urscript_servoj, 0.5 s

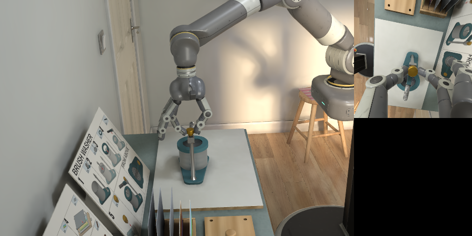R joints -23 41 2 70 -18 79 -4, 667 293 1031, 0 9 -100, 100 7 0, 19, tips 0 -23 175, 30 95 176, 0 19 177, -30 95 177. Torso joints 755. Camera 715 1599 1668, -1 -91 -42, -100 4 -6
servoj([-0.3938, 0.7073, 0.0323, 1.2256, -0.3225, 1.3867, -0.0729])
rq_move(222)
set_thumb([0.000, -0.023, 0.175])
set_index([0.030, 0.095, 0.176])
set_middle([0.000, 0.019, 0.177])
set_ring([-0.030, 0.095, 0.177])
set_torso([0.755])

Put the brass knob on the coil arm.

servoj([-0.3923, 0.7146, 0.0336, 1.2302, -0.3174, 1.3737, -0.0688])
rq_move(247)
set_thumb([0.000, -0.001, 0.166])
set_middle([0.000, -0.013, 0.161])
